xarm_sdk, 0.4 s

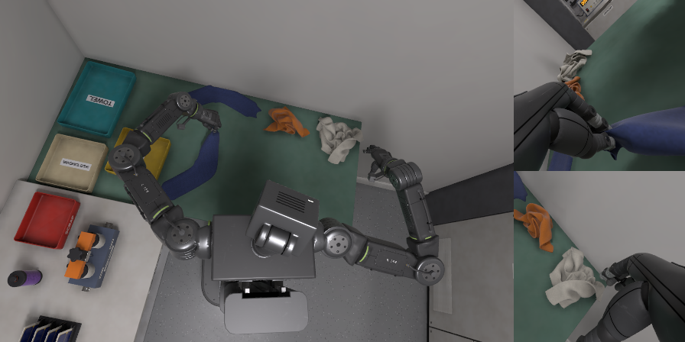R 333 -403 279, 0 0 -100, 100 0 0, 81, tips 13 -10 103, 18 89 104, 3 89 105, -11 90 102, -24 88 86. L 535 148 103, -2 -14 -99, 13 98 -14, 0, tips 13 -31 105, 18 -43 106, 4 -41 105, -11 -38 103, -23 -40 91. Base. Camera 6 103 1213, 30 -11 -95, -2 -99 11
right.set_servo_cartesian([333.4, -402.9, 279.0, -179.9, -0.1, 90.0])
right.set_gripper_position(850)
right.move_thumb(12.5, -10.3, 103.3)
right.move_index(17.8, 89.0, 104.3)
right.move_middle(3.3, 89.5, 105.3)
right.move_ring(-10.6, 89.9, 102.2)
right.move_little(-23.6, 87.9, 85.8)
left.set_servo_cartesian([534.9, 148.4, 103.2, -172.1, 0.1, 172.4])
left.set_gripper_position(0)
left.move_thumb(13.5, -31.3, 105.2)
left.move_index(18.3, -42.6, 105.7)
left.move_middle(4.2, -40.9, 104.6)
left.move_ring(-10.5, -38.3, 102.5)
left.move_little(-23.5, -39.7, 91.5)
base.move(0.0, 0.0, 0.0)

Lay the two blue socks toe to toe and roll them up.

right.set_servo_cartesian([333.7, -403.0, 278.8, -179.9, -0.1, 90.0])
left.set_servo_cartesian([524.9, 148.8, 134.9, -171.1, 2.3, 174.4])
left.move_thumb(19.8, -75.4, 74.6)
left.move_index(14.7, -15.7, 90.0)
left.move_middle(4.1, -30.2, 98.0)
left.move_ring(-10.5, -38.2, 102.5)
left.move_little(-23.4, -39.7, 91.5)
base.move(0.1, 0.0, 0.0)
